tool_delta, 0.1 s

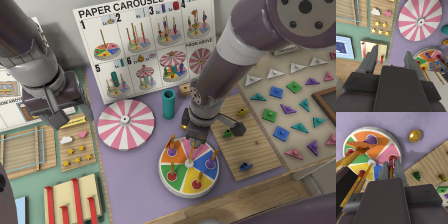R 77 596 273, -2 100 -3, 32 4 95, 16. L -218 459 260, 0 100 0, 95 0 31, 66. Base. Camera 1469, 0 86 52, 100 0 0

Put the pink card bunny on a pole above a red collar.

R500500504500500500494 L500500500 B500500500
